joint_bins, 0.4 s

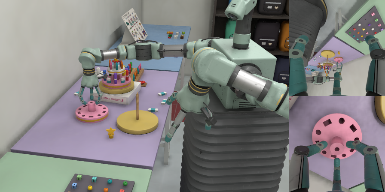R joints 83 26 -82 41 -132 107 71, 659 -310 86, 0 0 -100, 1 100 0, 54, tips 0 -35 147, 30 17 146, -30 18 146. L joints 21 102 6 117 -85 107 51, 324 380 341, 17 -39 -91, 61 76 -22, 142, tips 0 82 147, 71 -41 147, -71 -41 147. Torso joints 329. Base. Camera 508 1228 831, -7 -90 -43, -100 8 1

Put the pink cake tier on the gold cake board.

126 128 129 128 128 125 129 97 128 128 128 128 128 128 128 128 128 128 128 128 128 128 128 128 255 128 128 128 128 128 128 128 128 128 128 128 128 128
